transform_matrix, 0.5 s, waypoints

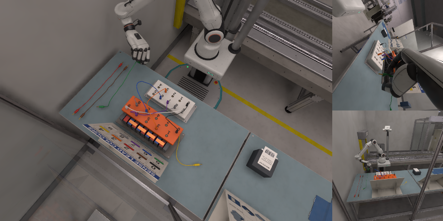R 439 -289 138, 51 18 -84, 12 95 27, 0, tips 24 50 155, 26 77 157, 9 64 89, -14 61 80, -32 59 72. Base. Camera 943 160 1113, -32 -14 -94, -53 85 5
matrix: -0.853 0.119 0.508 0.439 0.239 0.954 0.178 -0.289 -0.463 0.274 -0.843 0.138; gripper: 0.000; thumb: 0.024 0.050 0.155; index: 0.026 0.077 0.157; middle: 0.009 0.064 0.089; ring: -0.014 0.061 0.080; little: -0.032 0.059 0.072
base: 0.000 0.000 0.000

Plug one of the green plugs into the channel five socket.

matrix: -0.662 -0.279 0.695 0.448 -0.073 0.948 0.311 -0.273 -0.745 0.155 -0.648 0.142; thumb: 0.025 0.056 0.152; index: 0.027 0.071 0.154; ring: -0.014 0.061 0.079; little: -0.031 0.059 0.072
